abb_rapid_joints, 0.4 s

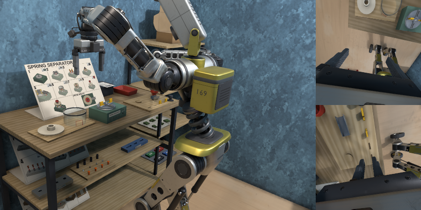R joints 90 56 -91 105 -90 89 -42, 438 -254 125, 0 0 -100, -100 -2 0, 22. L joints 2 128 17 114 132 -90 29, 321 326 332, 0 0 -100, 0 -100 0, 110. Torso joints 385. Base. Camera -536 1004 573, 56 -76 -33, -79 -61 8
T_ROB_R: MoveAbsJ [90.0,56.2,-90.9,105.0,-90.2,88.8,-42.5], vmax, fine, tool0;
T_ROB_R: g_MoveTo 22.2;
T_ROB_L: MoveAbsJ [2.3,128.0,17.3,113.8,132.3,-89.9,29.0], vmax, fine, tool0;
T_ROB_L: g_MoveTo 110.0;
Set_torso [384.8];
Set_base [0.0,0.0,0.0];

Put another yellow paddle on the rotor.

T_ROB_R: MoveAbsJ [84.5,64.1,-92.6,103.2,-94.3,83.4,-51.0], vmax, fine, tool0;
T_ROB_L: MoveAbsJ [2.2,128.0,17.3,113.8,132.3,-89.9,29.0], vmax, fine, tool0;
